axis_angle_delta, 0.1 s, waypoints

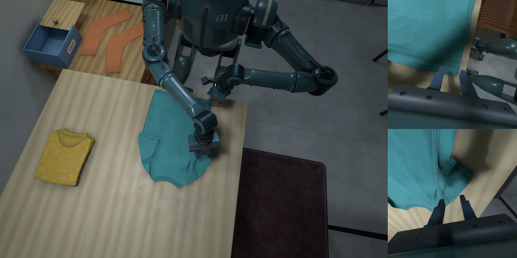R 589 133 84, 28 11 -95, -41 91 -2, 36. L 326 93 76, 4 -35 -94, -100 -9 -1, 36. Base. Camera 774 118 884, -33 -6 -94, -28 96 4

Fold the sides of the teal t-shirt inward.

right position: -1.1 0.8 -0.5; rotation: -0.05 0.55 0.83 2.7
base: 0.0 0.0 0.0
